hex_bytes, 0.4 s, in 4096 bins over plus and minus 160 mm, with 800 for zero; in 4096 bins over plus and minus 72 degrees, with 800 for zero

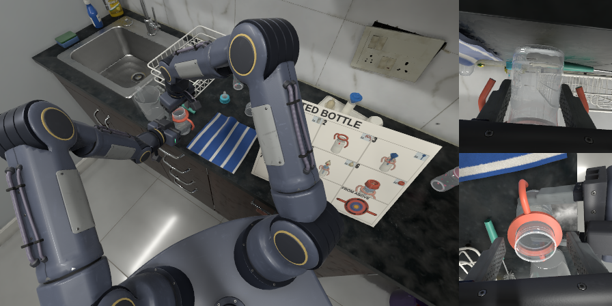R -184 605 536, -19 97 15, -64 0 -77, 74. L -185 665 537, 47 37 80, -86 0 51, 56. Base. Head -23 59. Camera 716, 0 86 51, 100 0 0

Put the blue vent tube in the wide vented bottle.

75E78D4398047FE81594980080080080080080094C800800800800800
